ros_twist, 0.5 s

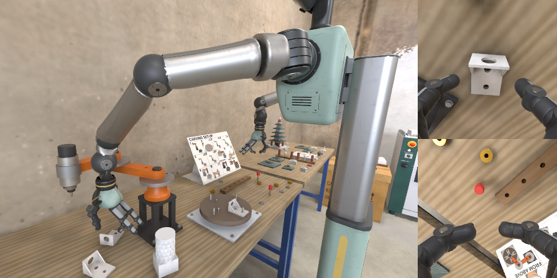R 393 -324 181, 0 0 -100, 63 78 0, 22, tips 0 -21 129, 23 101 130, 0 19 131, -23 102 129. L 510 539 58, 0 0 -100, 84 55 0, 62, tips 0 40 145, 23 -103 129, 0 -39 146, -23 -103 129. Base. Camera -128 801 496, 62 -76 -19, -77 -64 4

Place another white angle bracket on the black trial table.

right_twist: {linear: {x: 0.000, y: 0.000, z: 0.000}, angular: {x: 0.00, y: 0.00, z: 0.00}}
right_gripper: {position: 0.023}
right_thumb: {thumb_x: 0.000, thumb_y: 0.000, thumb_z: 0.000}
right_index: {index_x: 0.000, index_y: 0.000, index_z: 0.000}
right_middle: {middle_x: 0.000, middle_y: 0.000, middle_z: 0.000}
right_ring: {ring_x: 0.000, ring_y: 0.000, ring_z: 0.000}
left_twist: {linear: {x: 0.000, y: -0.001, z: -0.018}, angular: {x: 0.01, y: 0.00, z: -0.01}}
left_gripper: {position: 0.063}
left_thumb: {thumb_x: 0.000, thumb_y: 0.000, thumb_z: 0.000}
left_index: {index_x: 0.000, index_y: 0.000, index_z: 0.000}
left_middle: {middle_x: 0.000, middle_y: 0.000, middle_z: 0.000}
left_ring: {ring_x: 0.000, ring_y: 0.000, ring_z: 0.000}
cmd_vel: {linear: {x: 0.000, y: 0.000}, angular: {z: 0.000}}
